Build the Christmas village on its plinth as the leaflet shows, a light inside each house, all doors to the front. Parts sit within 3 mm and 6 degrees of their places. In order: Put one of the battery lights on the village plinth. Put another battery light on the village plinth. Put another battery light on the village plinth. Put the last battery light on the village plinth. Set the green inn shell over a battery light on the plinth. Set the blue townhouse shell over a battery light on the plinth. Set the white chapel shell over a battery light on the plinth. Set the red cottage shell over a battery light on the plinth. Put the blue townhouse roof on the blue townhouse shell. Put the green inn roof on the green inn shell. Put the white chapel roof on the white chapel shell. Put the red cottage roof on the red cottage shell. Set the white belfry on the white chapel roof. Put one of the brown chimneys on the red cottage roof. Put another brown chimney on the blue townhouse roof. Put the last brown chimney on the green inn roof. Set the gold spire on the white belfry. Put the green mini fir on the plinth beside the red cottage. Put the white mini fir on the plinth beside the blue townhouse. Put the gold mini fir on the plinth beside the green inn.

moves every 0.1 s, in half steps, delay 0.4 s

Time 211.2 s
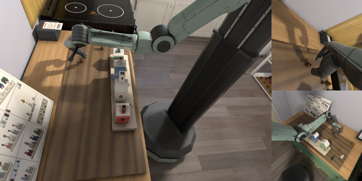C551 R445656429524591535417500557021t519529649i520584650m508553589r487548580e544597401

hold
R500502500
R500504500
R500506500
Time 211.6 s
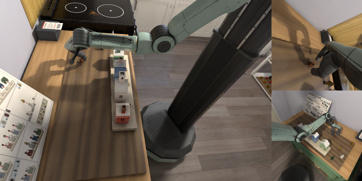C551 R445658429524591535417500556021t519529649i520584650m508553589r487548580e544597401

R500506502
R500508502
R500510502
R500512500500500502500
R500512498
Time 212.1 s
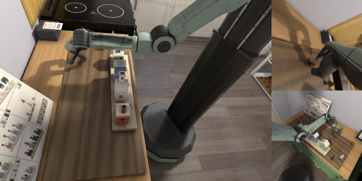C551 R445659429523591535417500556021t519529649i520584650m508553589r487548580e544597401

R500512498
R500508498
R500504498
R500502500
